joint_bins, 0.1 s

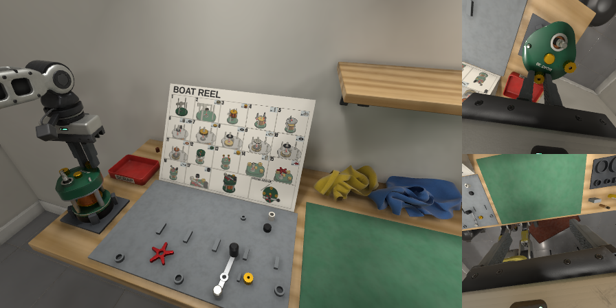R joints 131 64 -98 100 -66 115 -140, 370 -330 362, 0 0 -100, 0 -100 0, 110. L joints 103 64 -110 72 98 -84 -166, 481 468 137, 0 0 -100, -14 99 0, 19. Torso joints 419. Base. Head 13 36. Camera 125 20 482, 79 18 -58, 23 -97 0

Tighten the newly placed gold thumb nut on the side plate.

128 128 128 128 128 128 128 255 128 128 128 128 128 128 128 0 128 128 128 128 128 128
